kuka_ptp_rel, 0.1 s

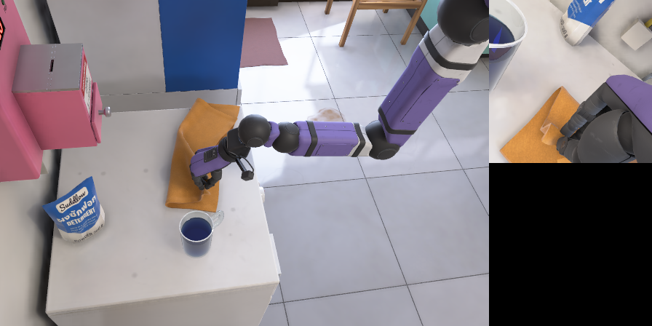R joints 0 -1 106 6 -70 -2, 466 1 64, -3 1 -100, 100 -7 -3, 0, tips 16 45 121, 19 59 122, 4 53 125, -12 49 120, -28 51 106. Torso joints 403. Base. Camera 533 587 1009, -15 -56 -81, -99 14 9

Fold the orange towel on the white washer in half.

PTP_REL {A1 -3.44, A2 0.70, A3 -1.33, A4 7.89, A5 1.17, A6 -3.21}
